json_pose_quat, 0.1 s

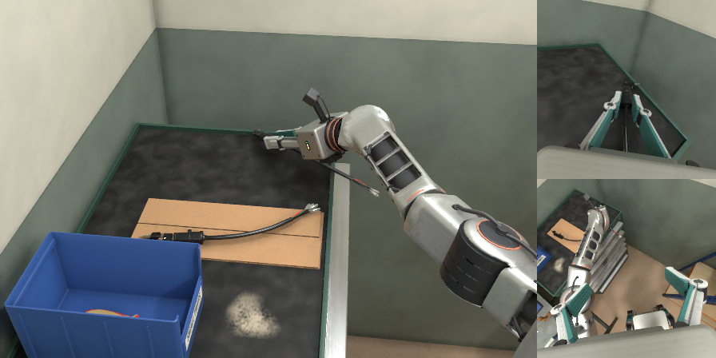R 469 99 330, 56 -4 -83, -2 -100 4, 144. L 1012 203 44, 88 8 -47, 9 -100 0, 22. Camera 185 873 732, 63 -49 -60, -62 -79 0
{"right": {"position": [0.469, 0.099, 0.330], "rotation": [0.022, 0.956, -0.003, 0.293], "gripper": 0.144}, "left": {"position": [1.012, 0.203, 0.044], "rotation": [0.023, -0.856, -0.039, -0.515], "gripper": 0.022}}

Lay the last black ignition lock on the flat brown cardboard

{"right": {"position": [0.469, 0.099, 0.329]}, "left": {"position": [0.997, 0.226, 0.089], "rotation": [0.057, -0.852, -0.095, -0.512], "gripper": 0.000}}
